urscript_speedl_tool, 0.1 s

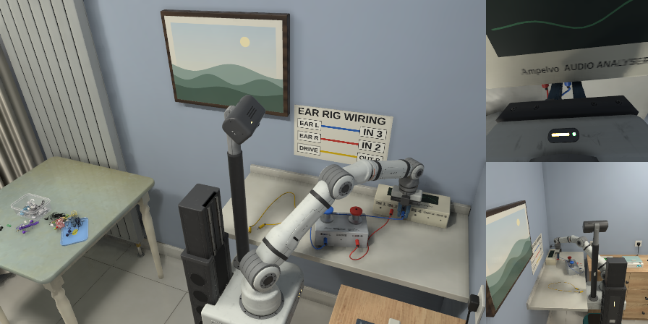R 592 1099 1296, 0 100 0, 90 0 -43, 18. Base. Camera 1144, -3 53 85, 100 6 0

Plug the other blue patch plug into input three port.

speedl(in_tool([0.003, -0.004, 0.000, -0.01, 0.02, -0.03]), a=5)
rq_move(191)
set_base([0.000, 0.000, 0.00])
